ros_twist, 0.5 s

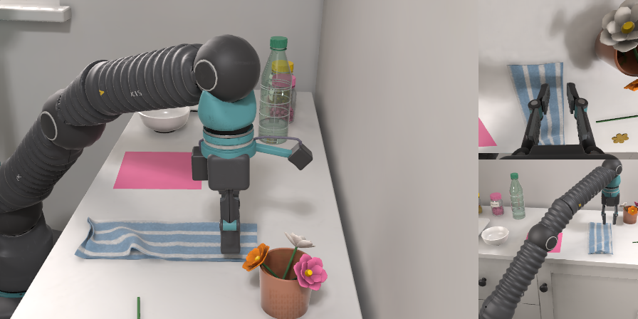R 566 -411 38, 4 -1 -100, 5 -100 1, 29. Camera 595 -1049 460, -3 90 -43, 100 5 3

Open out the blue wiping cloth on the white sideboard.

twist: {linear: {x: 0.003, y: 0.007, z: -0.034}, angular: {x: 0.02, y: 0.08, z: 0.00}}
gripper: {position: 0.008}
